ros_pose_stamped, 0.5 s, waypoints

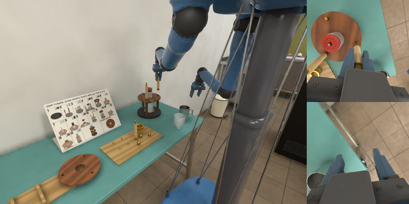R 447 -386 166, 25 -8 -97, -30 -95 0, 65. L 646 -136 307, 17 -8 -98, -39 -92 0, 19. Base. Camera -312 683 662, 71 -57 -41, -62 -78 1
right_pose: {position: {x: 0.4470, y: -0.3857, z: 0.1661}, orientation: {x: 0.980, y: -0.150, z: 0.130, w: 0.022}}
right_gripper: {position: 0.0648}
left_pose: {position: {x: 0.6462, y: -0.1364, z: 0.3067}, orientation: {x: 0.976, y: -0.195, z: 0.094, w: 0.021}}
left_gripper: {position: 0.0188}
base: {forward: 0.0000, left: 0.0000, turn_left: 0.000}

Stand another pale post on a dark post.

right_pose: {position: {x: 0.4470, y: -0.3857, z: 0.1662}, orientation: {x: 0.980, y: -0.150, z: 0.130, w: 0.022}}
left_pose: {position: {x: 0.6479, y: -0.1355, z: 0.2720}, orientation: {x: 0.976, y: -0.196, z: 0.094, w: 0.021}}
left_gripper: {position: 0.0000}
base: {forward: 0.0000, left: -0.0001, turn_left: 0.000}
